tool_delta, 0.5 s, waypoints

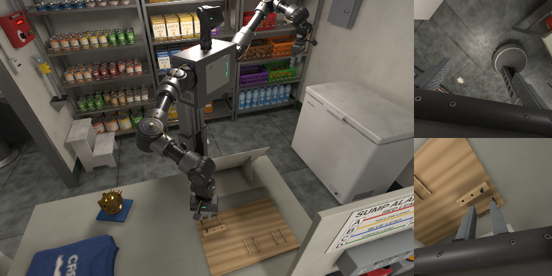R -38 851 516, 0 100 0, -100 0 6, 24. L 559 541 1415, 0 100 0, -63 0 -77, 110. Base. Camera 1023, -2 63 78, 100 4 0

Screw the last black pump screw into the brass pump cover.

R500496599 L500500500
